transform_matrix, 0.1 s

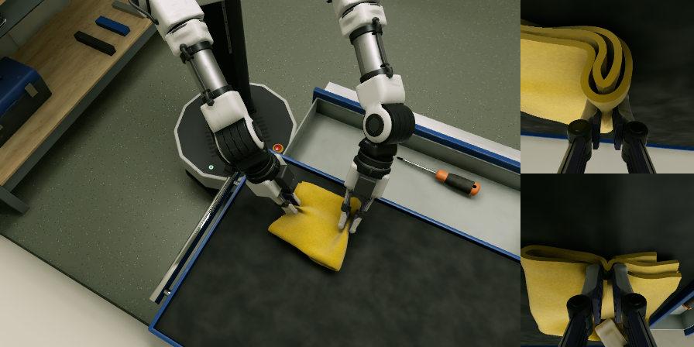R 758 6 986, 28 35 -89, -79 61 0, 8. L 836 101 1000, 41 -39 -83, 63 77 -4, 9. Camera 1087 -117 1766, -47 9 -88, 28 96 -5
right matrix: -0.547 -0.789 0.281 0.758 -0.705 0.615 0.354 0.006 -0.452 -0.004 -0.892 0.986; gripper: 0.008
left matrix: -0.654 0.634 0.411 0.836 0.506 0.772 -0.385 0.101 -0.562 -0.044 -0.826 1.000; gripper: 0.009

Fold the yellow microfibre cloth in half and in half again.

right matrix: -0.548 -0.789 0.279 0.759 -0.705 0.615 0.354 0.008 -0.450 -0.003 -0.893 0.993; gripper: 0.006
left matrix: -0.654 0.634 0.413 0.836 0.507 0.772 -0.382 0.102 -0.561 -0.040 -0.827 1.000; gripper: 0.005
